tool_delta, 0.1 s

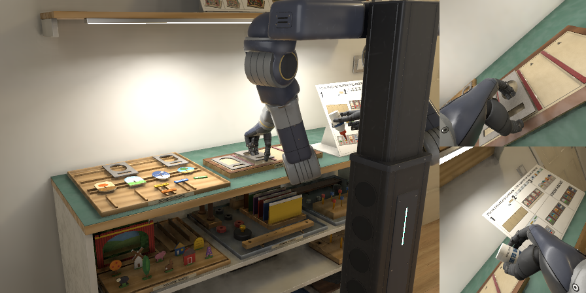R 440 336 1526, -88 22 43, 44 0 90, 32, tips 15 20 124, 23 67 126, 6 68 125, -10 42 58, -21 41 53. L 144 454 1453, 1 100 -3, 53 -3 -85, 53, tips 14 -12 124, 24 -81 126, 7 -81 125, -10 -42 58, -21 -41 52. Base. Camera 1337, 0 28 96, 100 1 0

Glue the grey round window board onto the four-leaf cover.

R500500500500500500485t501508499i500497500m500496499r500500500l500500500 L500499502498500500485t501493500i500503500m500504499r500500500l501501501 B500500500
